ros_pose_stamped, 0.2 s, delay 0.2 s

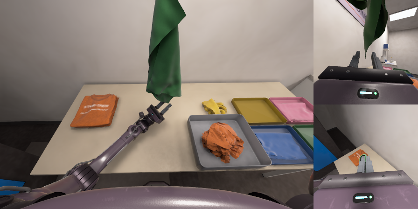R 544 -31 747, 49 72 -50, 83 -56 0, 2. L 562 -62 258, 47 -73 50, -84 -55 0, 35. Base. Head 0 50. Camera 133 -1 762, 64 0 -77, 0 -100 0
right_pose: {position: {x: 0.5445, y: -0.0311, z: 0.7466}, orientation: {x: -0.765, y: -0.405, z: -0.442, w: 0.234}}
right_gripper: {position: 0.0020}
left_pose: {position: {x: 0.5622, y: -0.0621, z: 0.2578}, orientation: {x: 0.440, y: -0.239, z: 0.762, w: 0.411}}
left_gripper: {position: 0.0351}
base: {forward: 0.0000, left: 0.0000, turn_left: 0.000}
head: {pan: 0.001, tilt: 0.874}

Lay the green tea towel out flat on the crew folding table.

right_pose: {position: {x: 0.5445, y: -0.0312, z: 0.7467}, orientation: {x: -0.765, y: -0.406, z: -0.442, w: 0.234}}
right_gripper: {position: 0.0031}
left_pose: {position: {x: 0.5690, y: -0.0718, z: 0.2635}, orientation: {x: 0.440, y: -0.239, z: 0.762, w: 0.411}}
left_gripper: {position: 0.0381}
base: {forward: 0.0000, left: 0.0002, turn_left: 0.000}
